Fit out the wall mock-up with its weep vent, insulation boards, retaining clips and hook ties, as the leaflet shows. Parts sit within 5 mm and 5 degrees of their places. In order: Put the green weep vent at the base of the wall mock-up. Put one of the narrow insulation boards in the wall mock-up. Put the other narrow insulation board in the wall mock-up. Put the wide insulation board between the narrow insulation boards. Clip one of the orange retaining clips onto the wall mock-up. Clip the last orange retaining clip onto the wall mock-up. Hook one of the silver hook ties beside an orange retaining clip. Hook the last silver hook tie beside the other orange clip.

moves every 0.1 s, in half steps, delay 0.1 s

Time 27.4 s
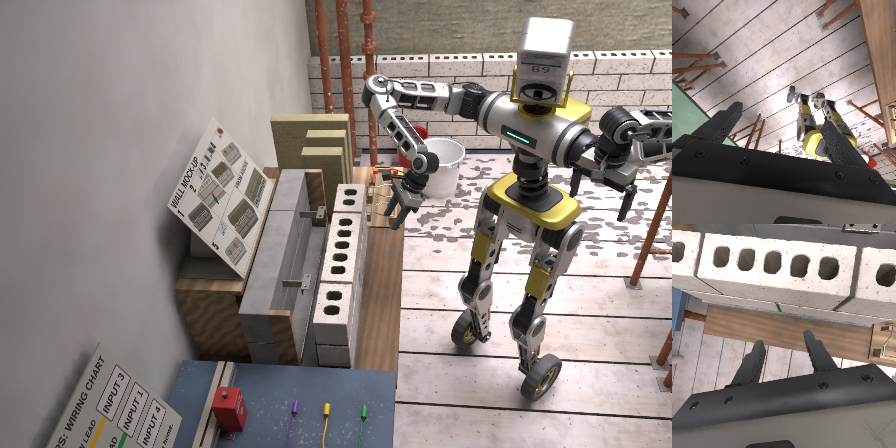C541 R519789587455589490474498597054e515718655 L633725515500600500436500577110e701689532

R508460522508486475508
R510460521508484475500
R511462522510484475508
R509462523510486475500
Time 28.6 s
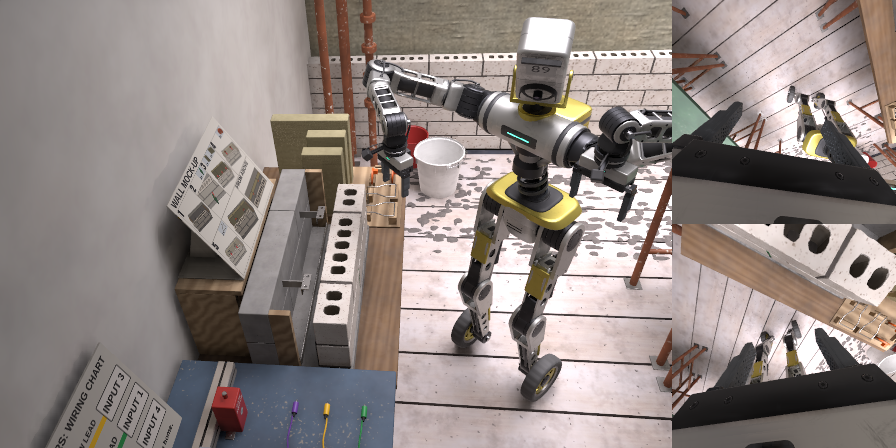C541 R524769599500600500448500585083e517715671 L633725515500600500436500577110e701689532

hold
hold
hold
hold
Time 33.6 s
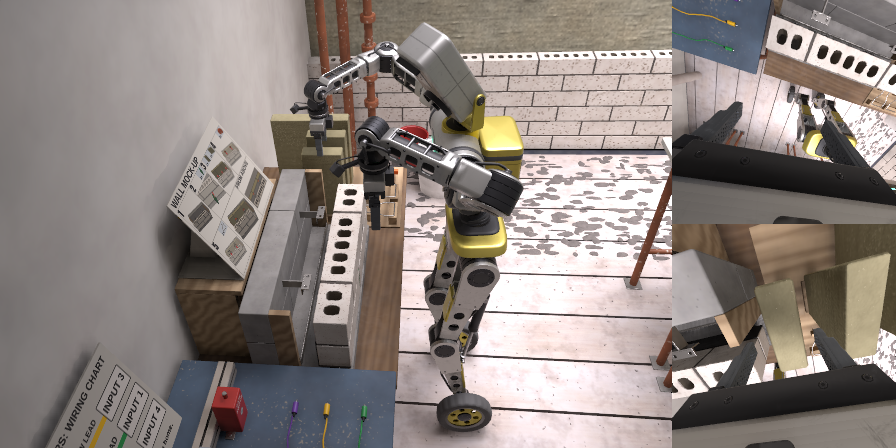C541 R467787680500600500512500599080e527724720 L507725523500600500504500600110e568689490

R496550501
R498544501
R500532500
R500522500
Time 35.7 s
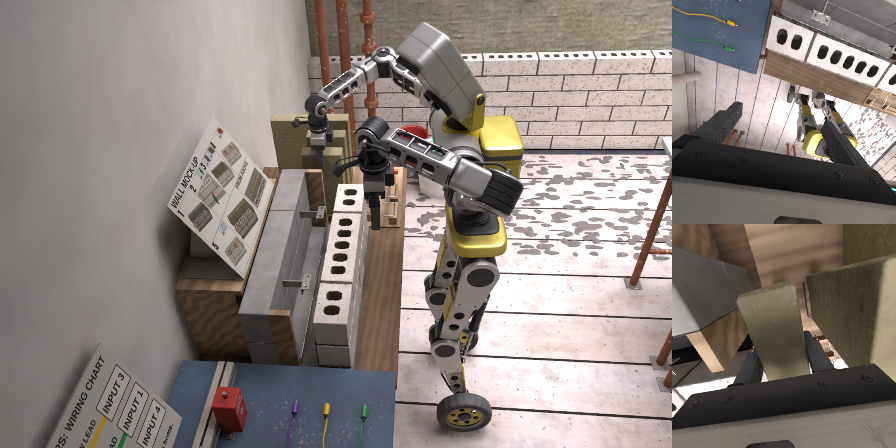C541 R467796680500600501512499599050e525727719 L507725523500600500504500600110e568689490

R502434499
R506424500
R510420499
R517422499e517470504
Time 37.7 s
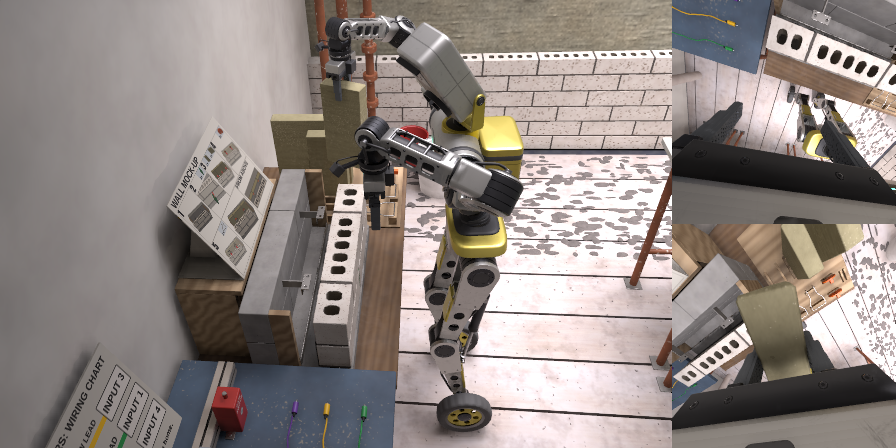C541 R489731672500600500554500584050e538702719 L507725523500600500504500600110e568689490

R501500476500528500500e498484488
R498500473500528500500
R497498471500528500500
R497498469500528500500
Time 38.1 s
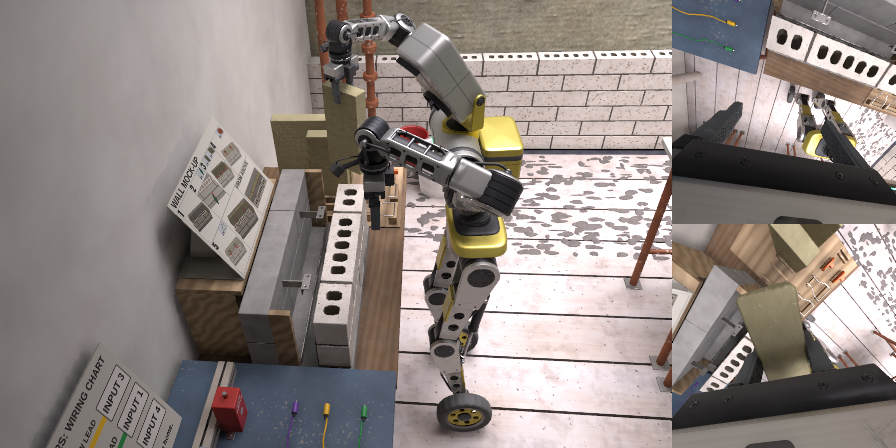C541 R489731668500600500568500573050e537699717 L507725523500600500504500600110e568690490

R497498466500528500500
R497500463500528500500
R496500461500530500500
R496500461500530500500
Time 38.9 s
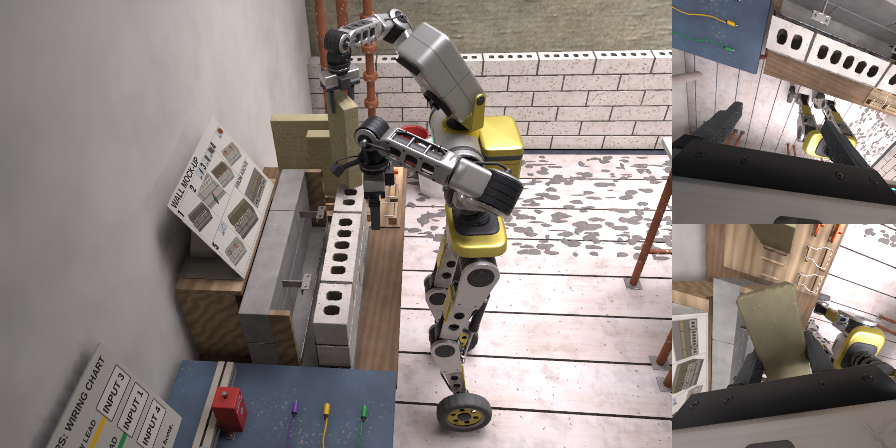C541 R488731650500600500594500534050e531690705 L507725523500600500504500600110e568689490

R493500448500528500500
R494500447500528500500e486478459
R494498447498528501500
R494498447498526501500
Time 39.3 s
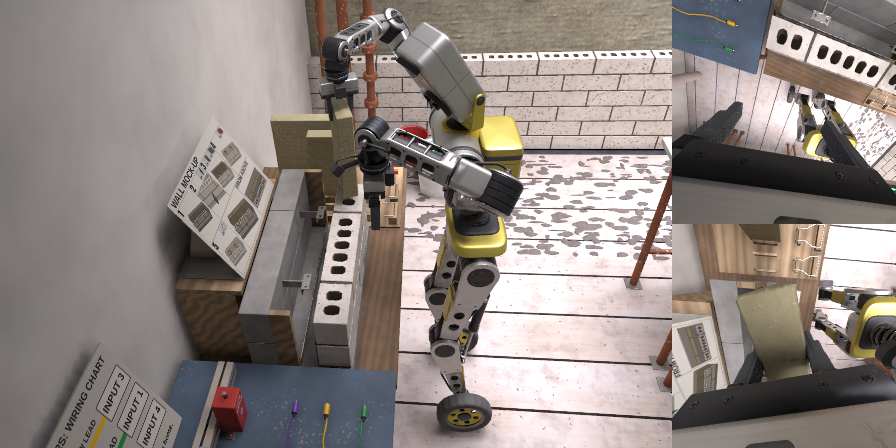C541 R487731638500600500599500512050e527686696 L507725523500600500504500600110e568689490

R494498453500522500500
R496498464500516500500
R496498477500510500500
hold
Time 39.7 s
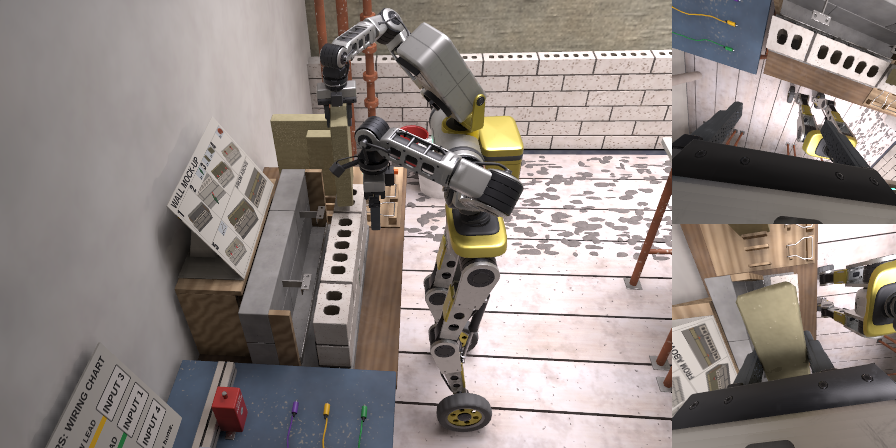C541 R486731629500600500600500497050e525683689 L507725523500600500504500600110e568689490

hold
R500498500
hold
hold
hold
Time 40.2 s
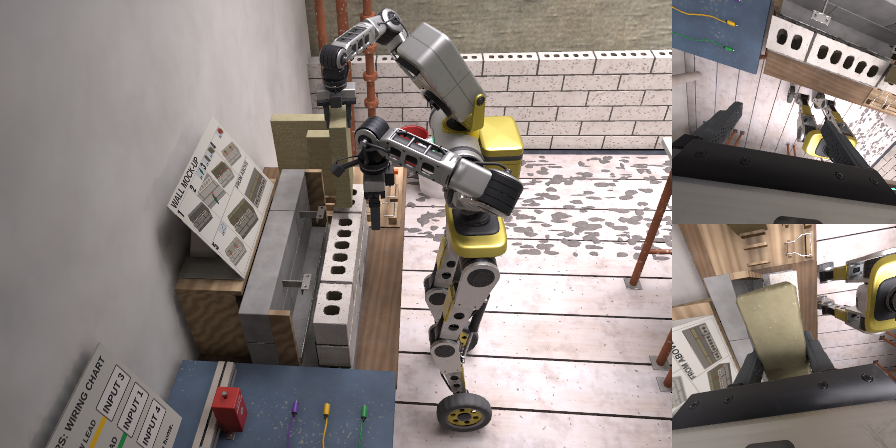C541 R486731628500600500600500496050e525683689 L507725523500600500504500600110e568689490

B496500500
B484500500
B468500500
B455500501
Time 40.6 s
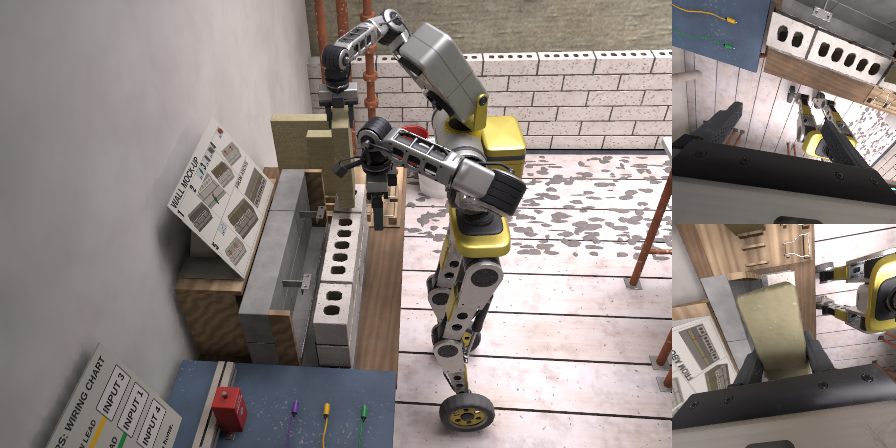C541 R491731628501600500600499496050e531683688 L513725523500600500504500600110e575689490

B448500501
B448500500
R498500501500502500500 B454500500
B467500500
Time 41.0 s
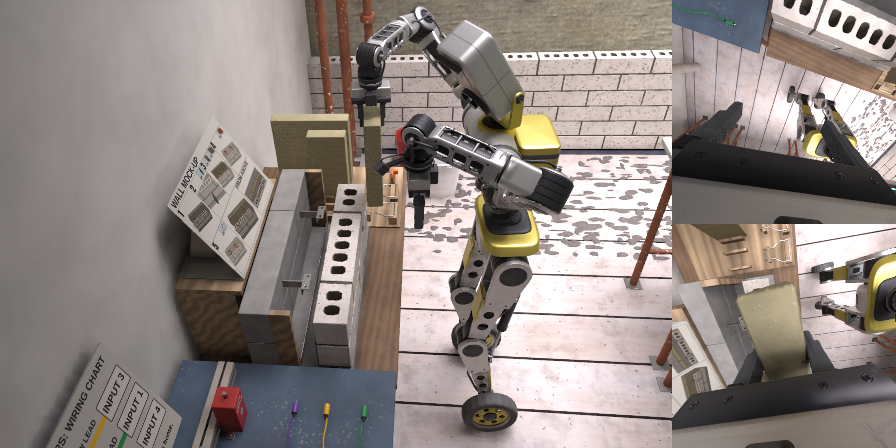C541 R512730627500600500600500496050e548683688 L534725522500600500504500600110e593689489

B483500500
B496500503
B502500509
B502500517
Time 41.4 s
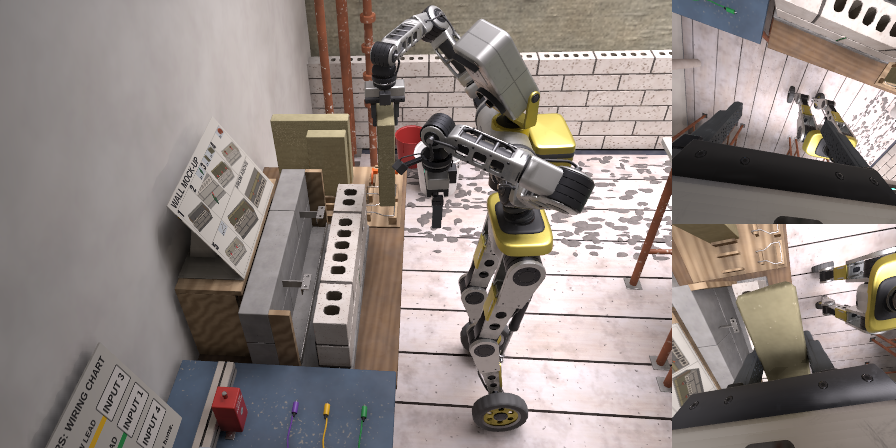C541 R519731626500600500600500496050e558683687 L541725521500600500503500600110e603689489

B500500526
R503498497 B499500534
L502500499 B500500542
R499500498 B500500549
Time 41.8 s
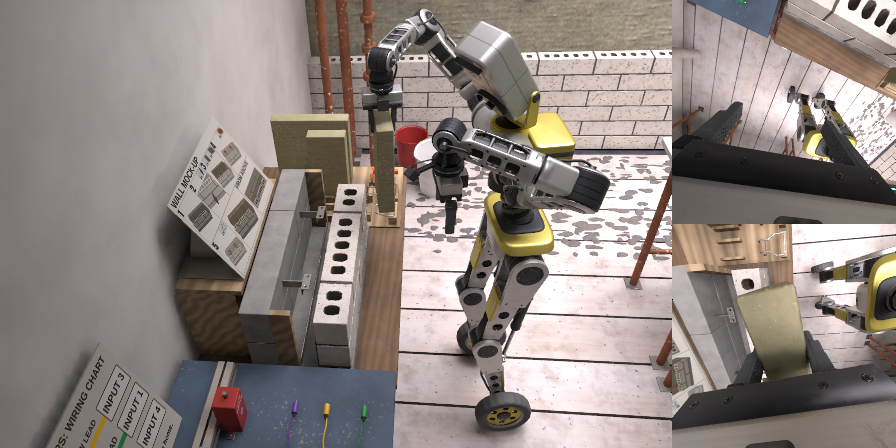C541 R517731618500600500600500505050e551683683 L548725515500600500494500600110e611689488

R499500498 L502500499 B500500556
B499500562
R502498499500498500500 B499500567
B500500571
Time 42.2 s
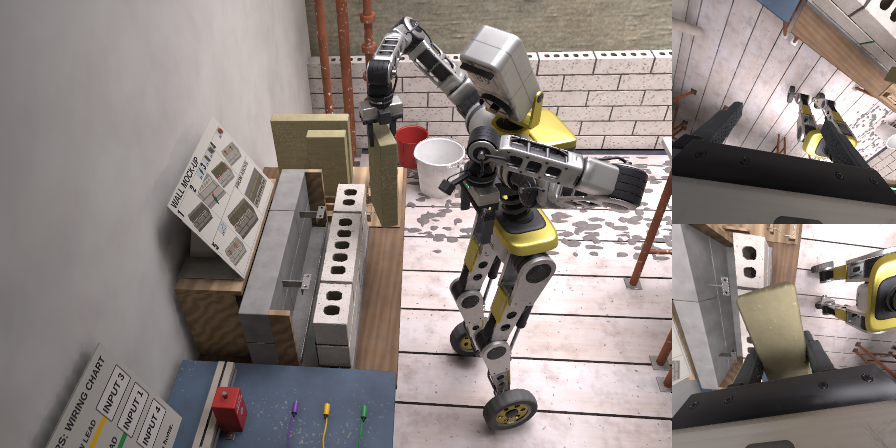C541 R516731598500600500597500526050e535683667 L568725503500600500474500597110e636690491

B500500575
B500500578
L502500499 B500500580
B500500581
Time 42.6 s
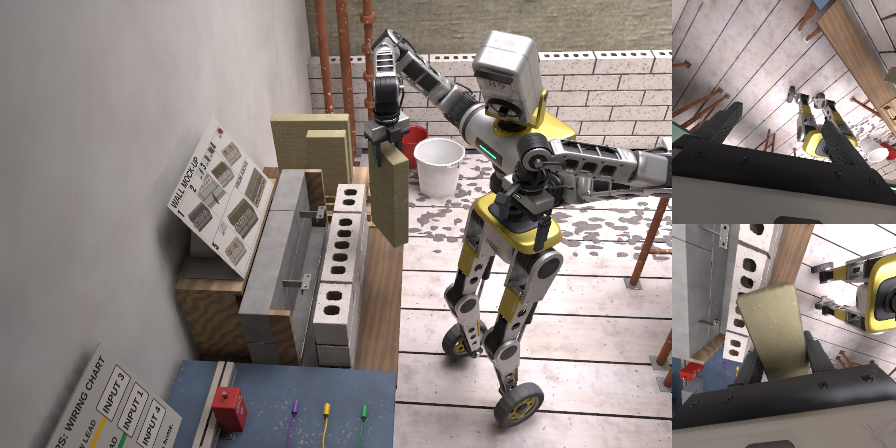C541 R519731578500600500589500546050e525683652 L589725496500600500455500589110e656690496

B500500581
B500500580
B500500578
B500500576
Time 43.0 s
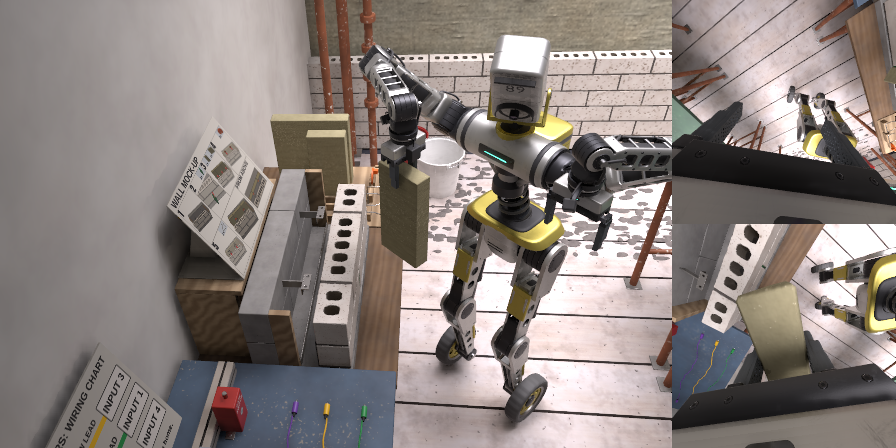C541 R529731553500600500573500568050e514683623 L620725493500600500432500573110e686690514

B500500572
B500500568
B500500562
B500500557
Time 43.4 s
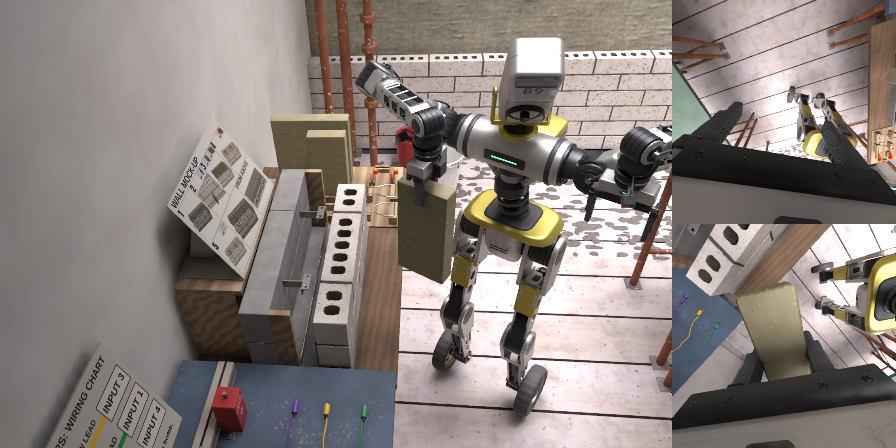C541 R540731538500600500559500581050e512683606 L640725497500600500419500559110e700690527

L498500501 B500500550
B500500543
B500500535
B500500527
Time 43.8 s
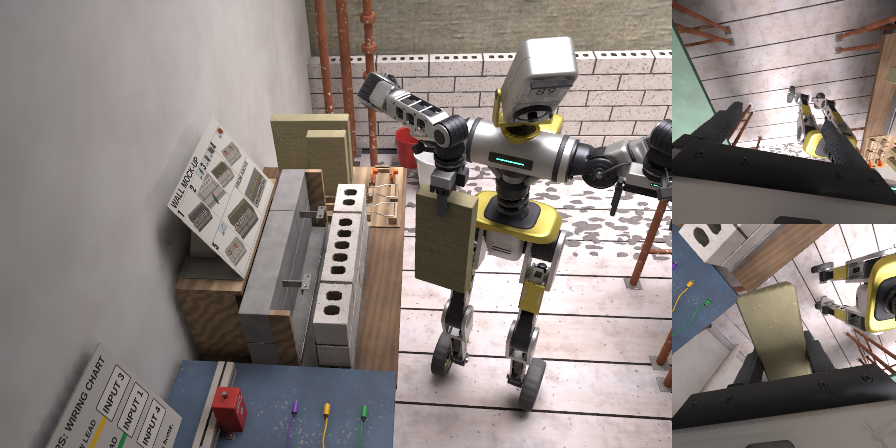C541 R552731527500600500545500589050e513683588 L656725502500600500411500546110e712690544

R498500501 L499500498 B500500519
B500500511
R498498501500502500500 B503500500
R498498501 B513500487
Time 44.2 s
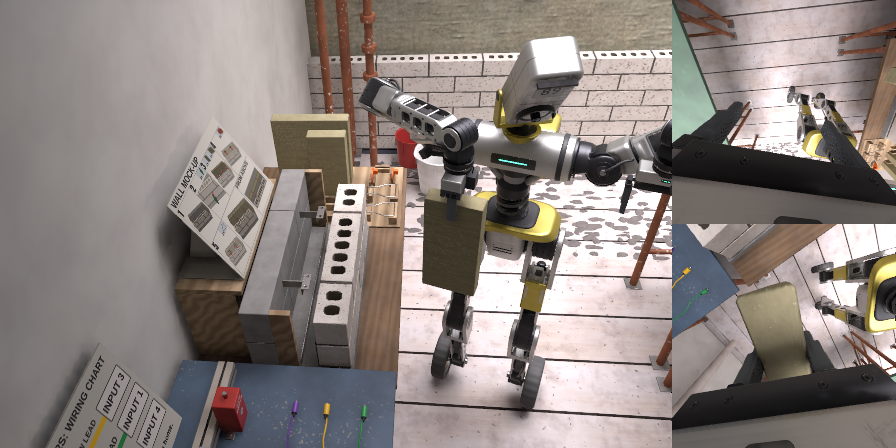C541 R554731525500600500542500591050e514684584 L660725504500600500409500542110e714690548

B528499474
L495502494 B542498462
L492502494 B552498453
R496502498 L495500497 B556498448
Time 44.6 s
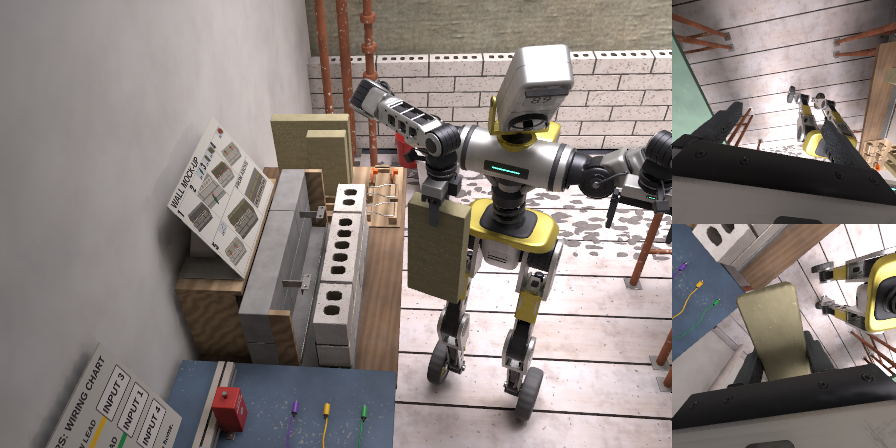C541 R538731517500600500553500585050e504683581 L640725484500600500415500552110e699689522

B554498449
B548498455
B538498465
B524499478
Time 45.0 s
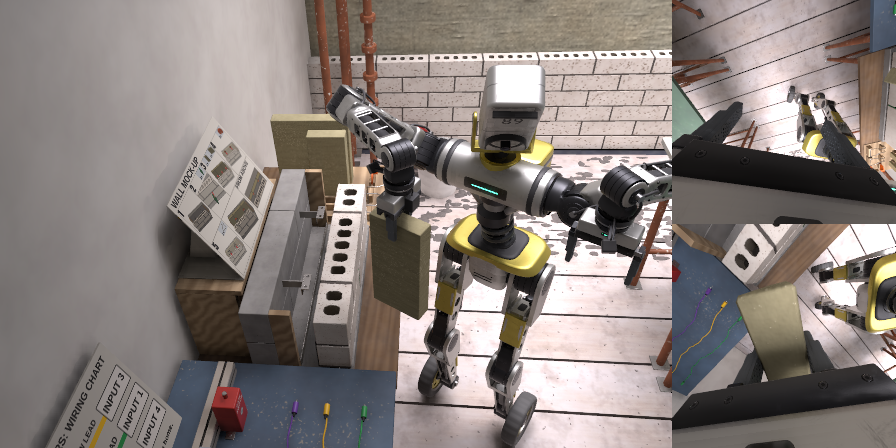C541 R518731510500600500563500578050e494684578 L615725464500600500422500562110e681689497

hold
R507496502 L508498506
hold
R500498500
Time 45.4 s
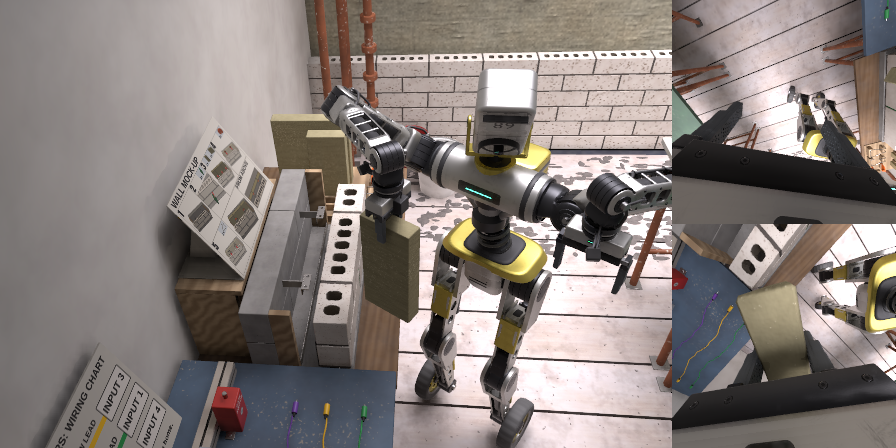C541 R515731509500600500565500576050e491683577 L611725462500600500424500564110e674689490

hold
hold
hold
hold
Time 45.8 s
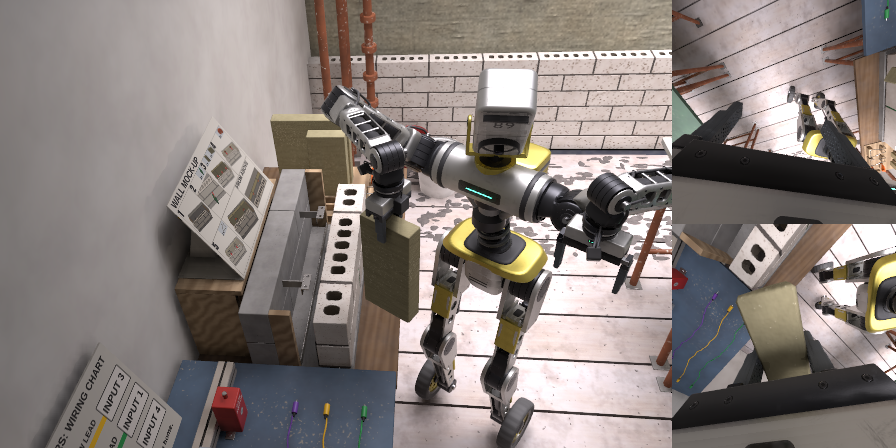C541 R514731509500600500565500576050e491683577 L611725461500600500423500564110e674689490

hold
R496500501500504500500
R490500503500510500500
R481498506500516500500
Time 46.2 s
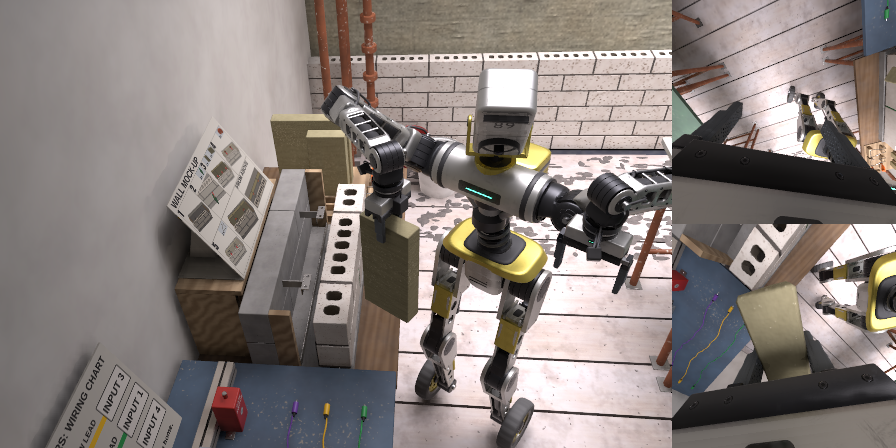C541 R513731509500600500567500575050e490684577 L611725461500600500424500564110e674689490

R474498506500520500500
R468498509500524500500
R462498511500528500500
R458498512500528500500
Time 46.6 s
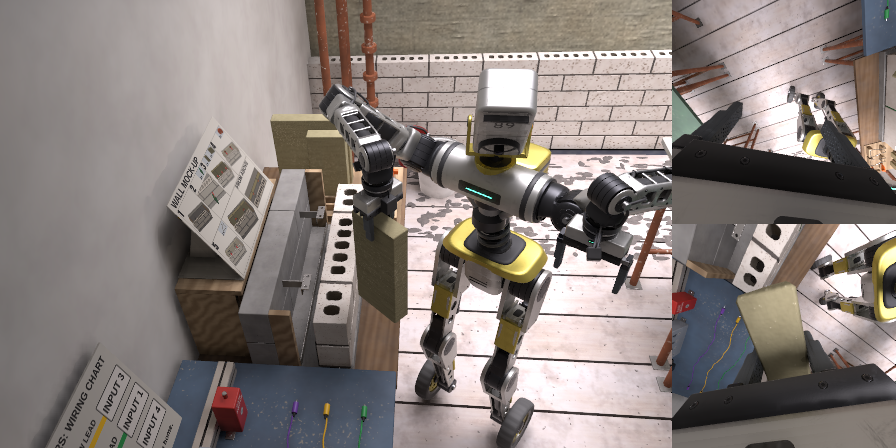C541 R507731511500600500578500563050e489684580 L611725461500600500424500564110e674689490

R458500512500528500500
R455500512500528500500
R452500512500528500500
R451500513500528500500e496500517
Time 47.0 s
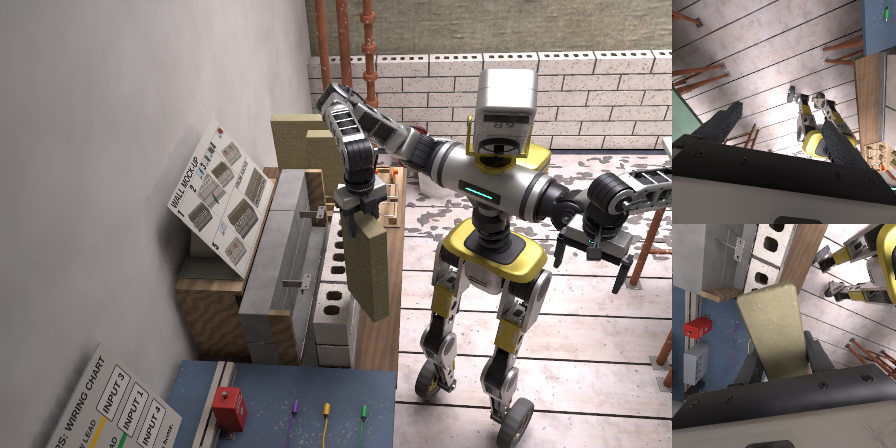C541 R497731513500600500590500544050e487685584 L611725461500600500424500564110e674689490

R449500514501528502500
R446498514500528500500
R444498514500528500500
R438500516500528500500
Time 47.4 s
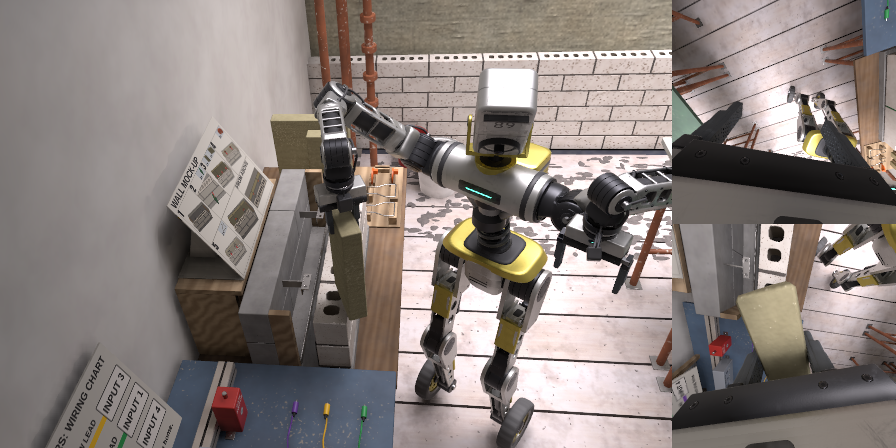C541 R484731517501600500598499521050e485687588 L611725461500600500424500564110e674689490

R436500518498528501500
R435500519500528500500
R435500519501526502500
R439502518501524502500e497504505
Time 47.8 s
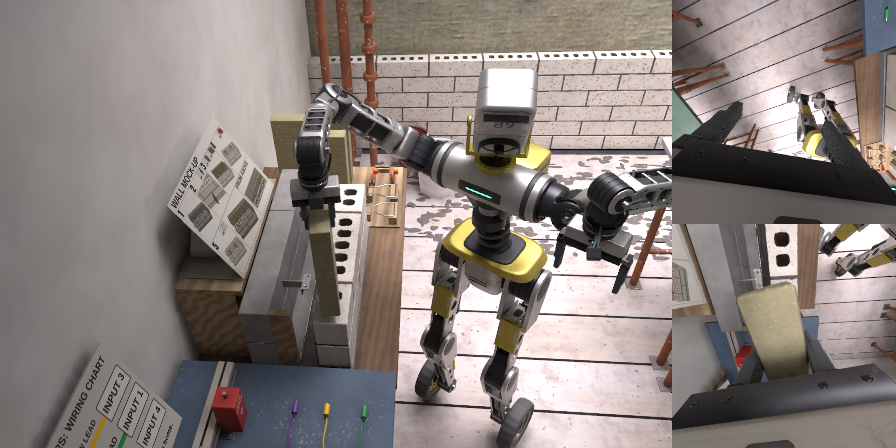C541 R469731521500600500600500500050e482689590 L611725461500600500424500564110e674689490

R446500517500520500500
R459498511498514501500
R474500506500508500500
R488500502500504500500
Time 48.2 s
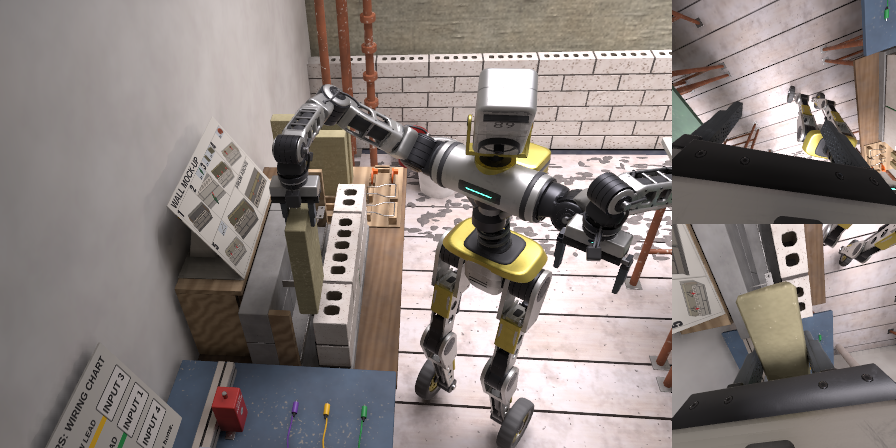C541 R461731523500600500599500489050e482690591 L611725461500600500424500564110e674689490

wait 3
R500498500
hold
R498498501
R493498504
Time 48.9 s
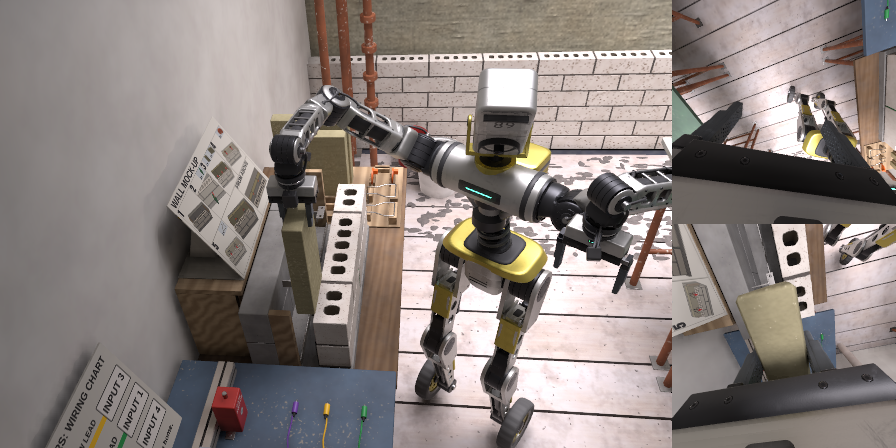C541 R460731523500600500599500488050e481690591 L611725461500600500424500564110e674689490

R484498506
R475500508
R470500508501500502500
R467502507
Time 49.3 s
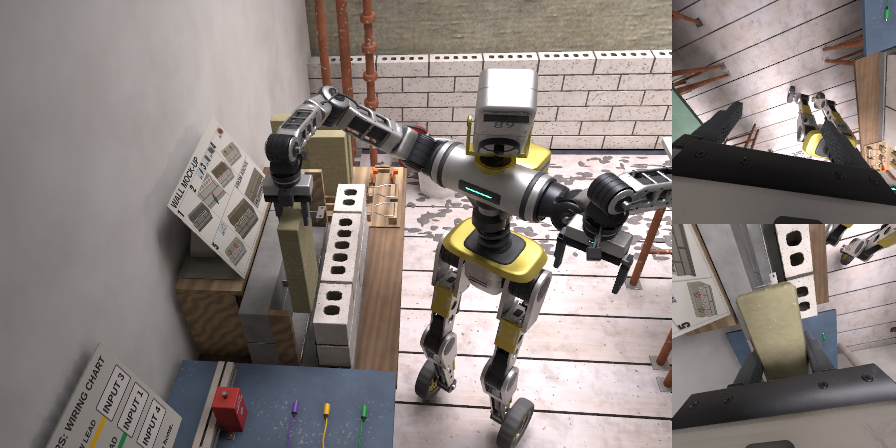C541 R456731524500600500599500488050e481692590 L611725461500600500424500564110e674689490

R467502507
R467502507
R465502506
R463504503
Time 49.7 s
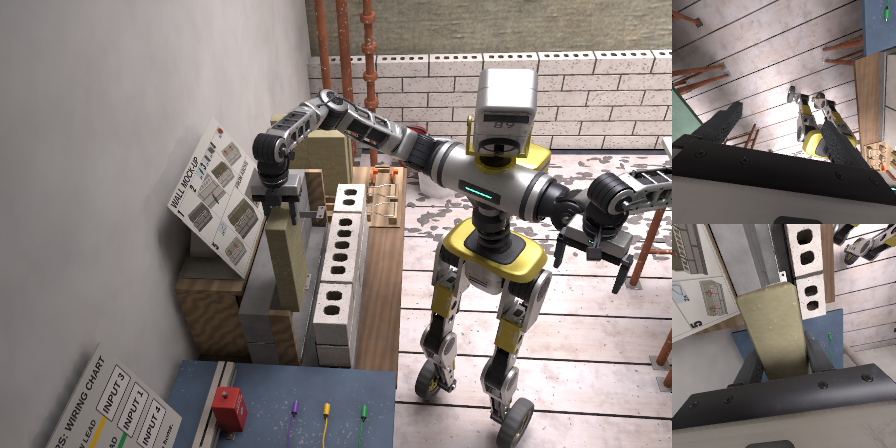C541 R449731526500600500599500488050e480693589 L611725461500600500424500564110e674689490

R472510501500500503500
R484518500
R493520501
R497516500
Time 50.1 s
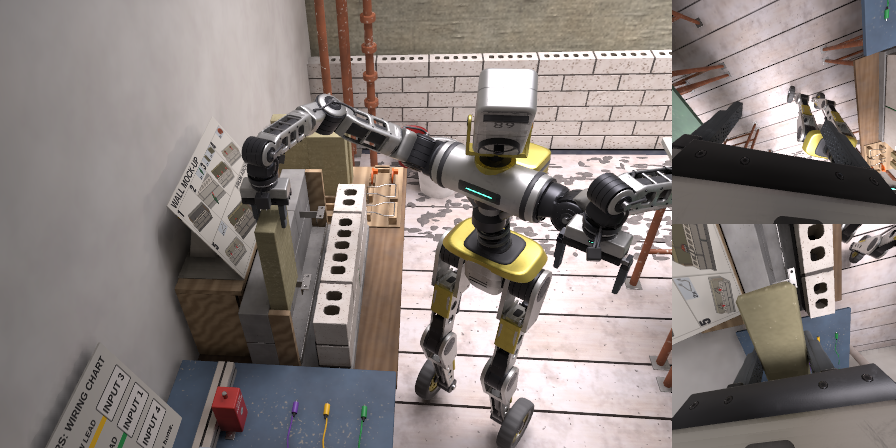C541 R443735526499600500599501488050e478695587 L611725461500600500424500564110e674689490

R497510500
hold
hold
hold
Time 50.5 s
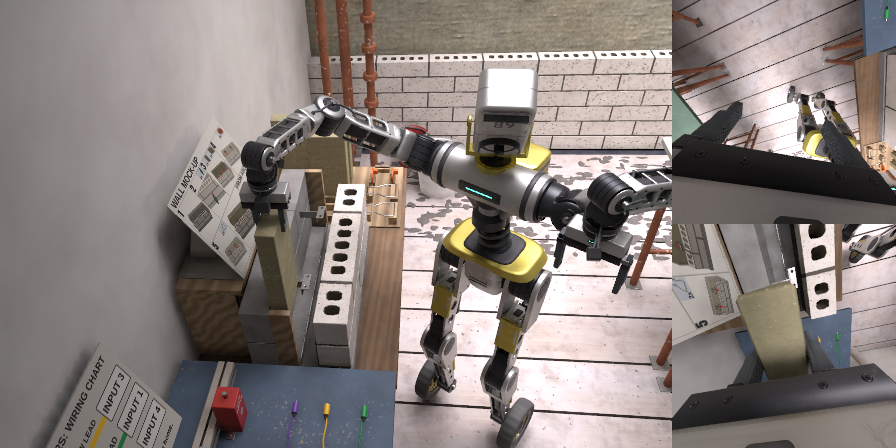C541 R443737526500600500599500488050e478696587 L611725461500600500424500564110e674689490

R499506498
R500514497
R500524497
R499532498
R497540500e487522509
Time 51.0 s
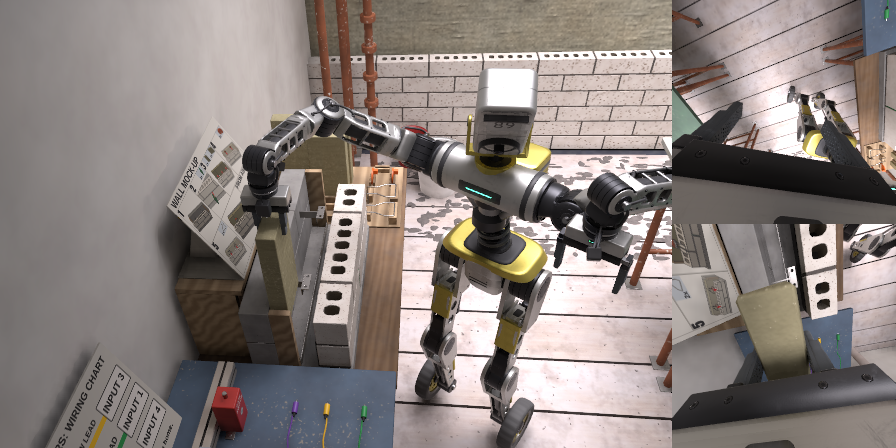C541 R443741526499600500599501488050e477698588 L611725461500600500424500564110e674689490

R500544500
R500544500
R500542500
R500542500e487526509
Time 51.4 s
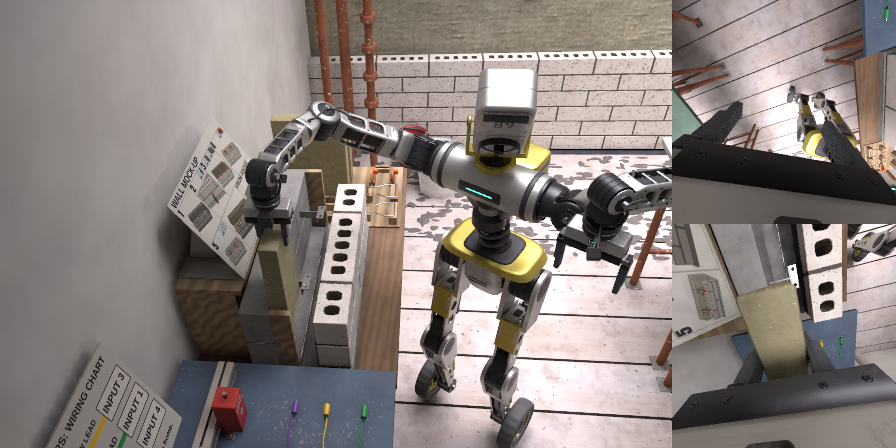C541 R443750525499600500599501488050e474702590 L611725461500600500424500564110e674689490

R498542501
R498542501
R500542503
R501542502
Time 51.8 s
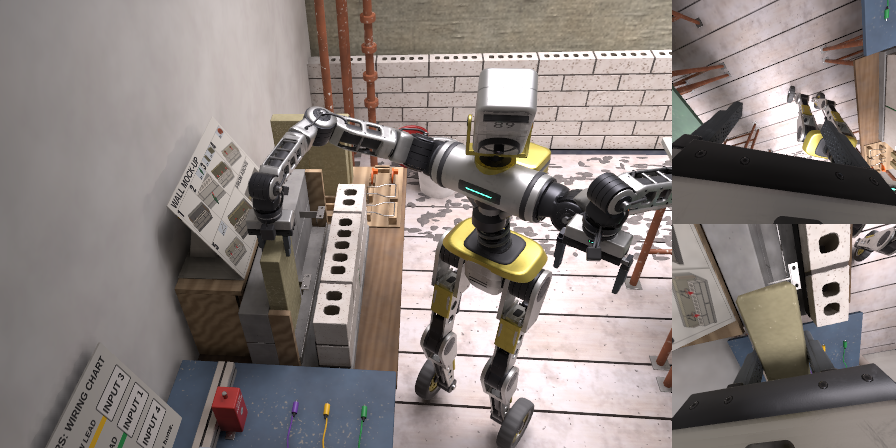C541 R443760526499600500599501488050e472707592 L611725461500600500424500564110e674689490

R500542500
R499544498
R497544500
R500544500
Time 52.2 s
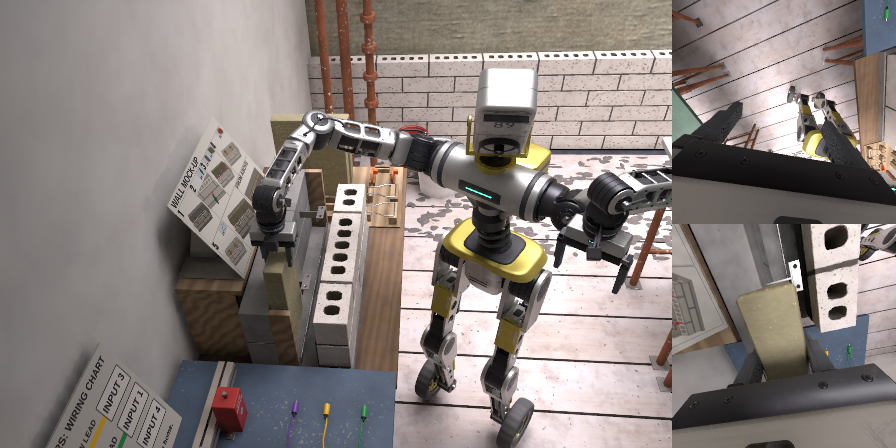C541 R443769526499600500599501488050e471710592 L611725461500600500424500564110e674689490

R500544500
R500540500e493526501
R499534498
R499526498
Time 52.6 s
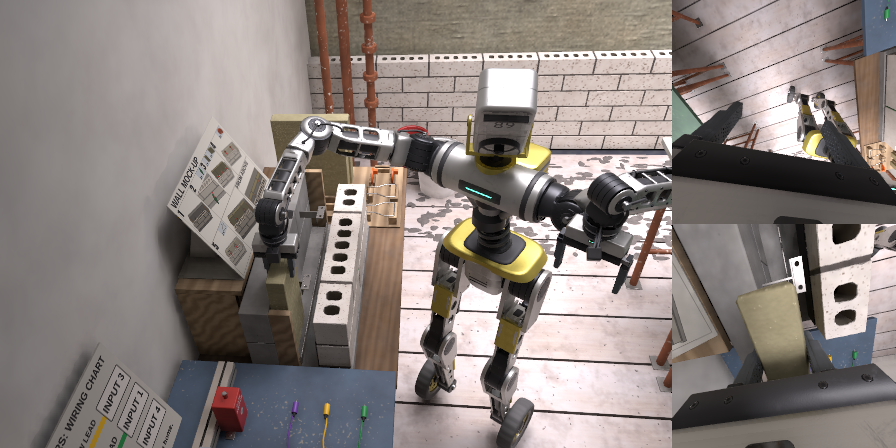C541 R443778526499600500599501488050e469715592 L611725461500600500423500564110e674690490

R500516500
R500506500
hold
hold
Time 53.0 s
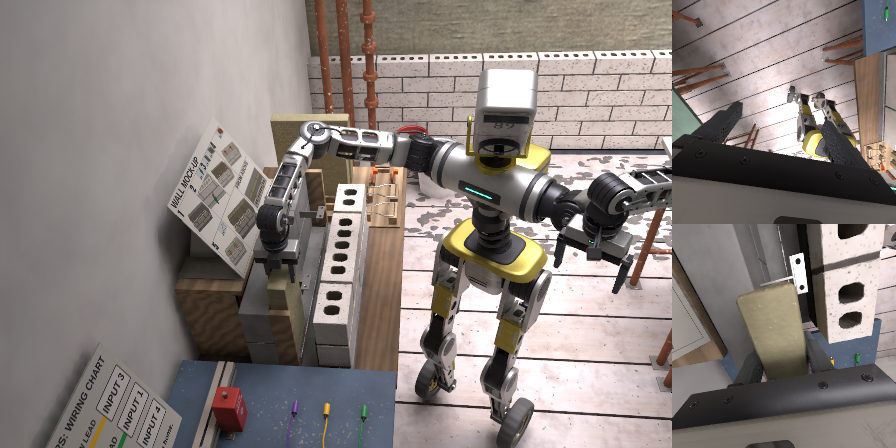C541 R443782526499600500599501488050e469717592 L611725461500600500423500564110e674690490

R500502500
R498504501
R498508501
R498510501
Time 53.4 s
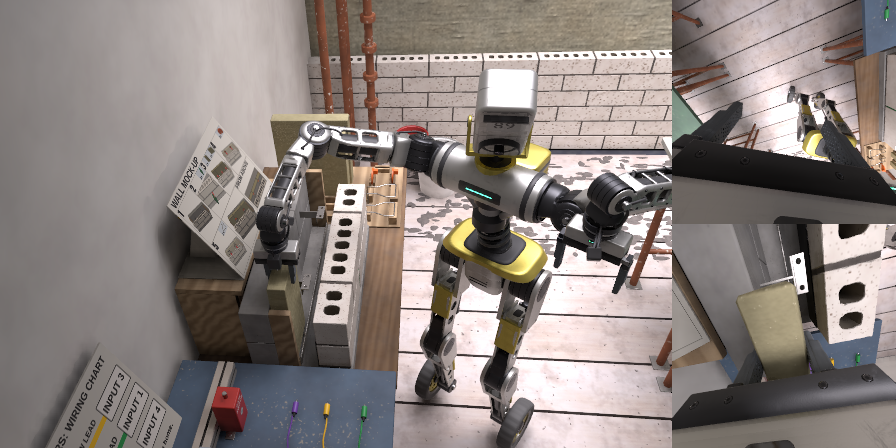C541 R443783526499600500599501488050e469717592 L611725461500600500424500564110e674690490

R498512501
R498514501
R500514500
R500512500
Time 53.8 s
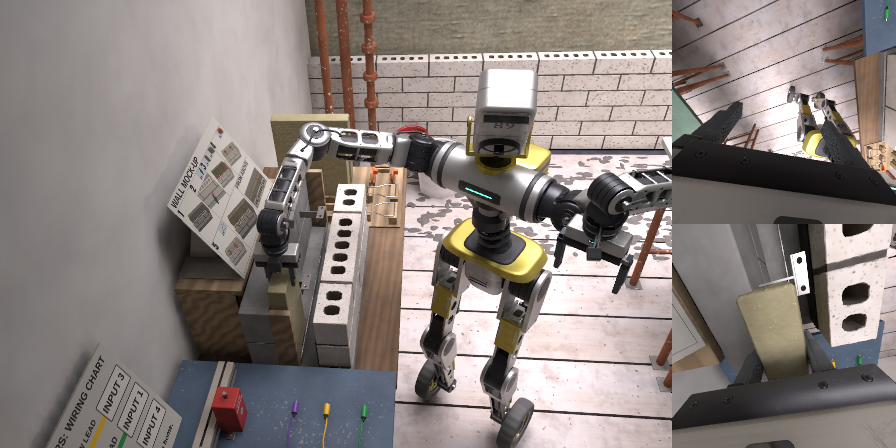C541 R443786526499600500599501488050e468718592 L611725461500600500424500564110e674690490

R500512500
R499510498
R499508498
R500504500
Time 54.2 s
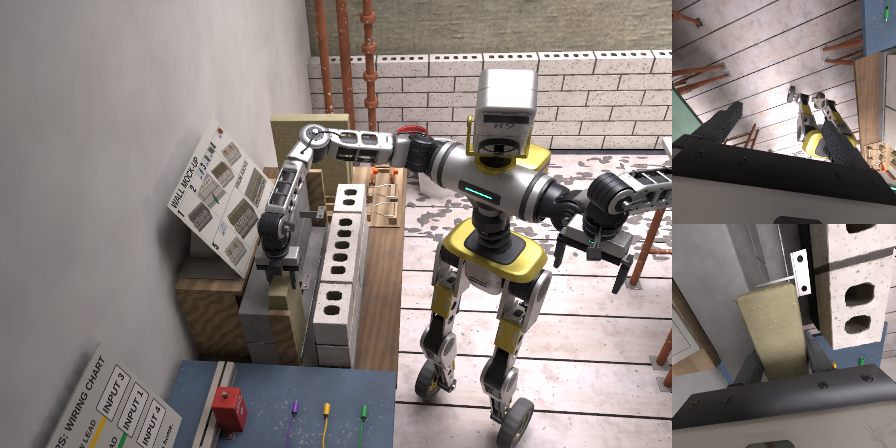C541 R443789526499600500599501488050e468719591 L611725461500600500424500564110e674690490

hold
hold
hold
R498500501500500500530
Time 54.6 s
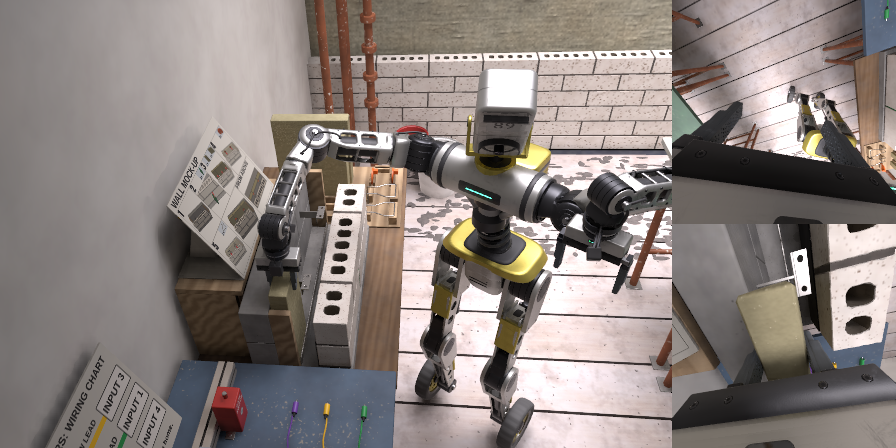C541 R443789526499600500599501488050e468719592 L611725461500600500424500564110e674690490

hold
R500500500
hold
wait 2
R500490500
